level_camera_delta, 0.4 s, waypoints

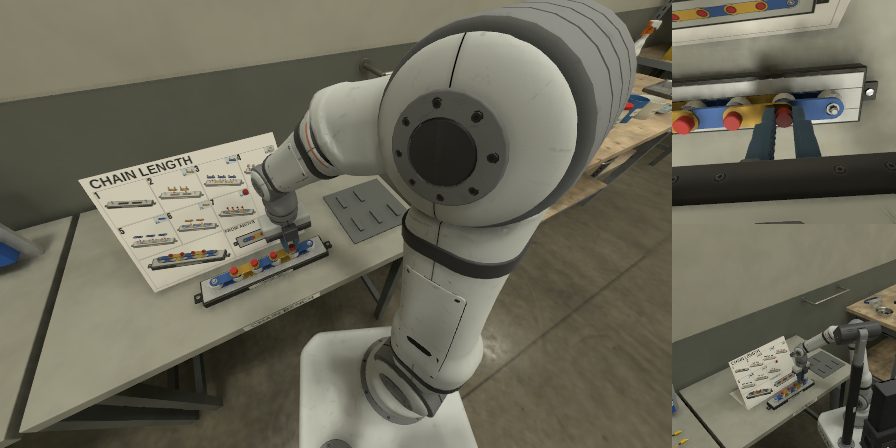R -119 506 351, -1 100 0, 89 0 46, 16. Base. Camera 1434, 0 77 64, 100 0 0

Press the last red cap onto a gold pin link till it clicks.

R500506500500500499493 B501500500
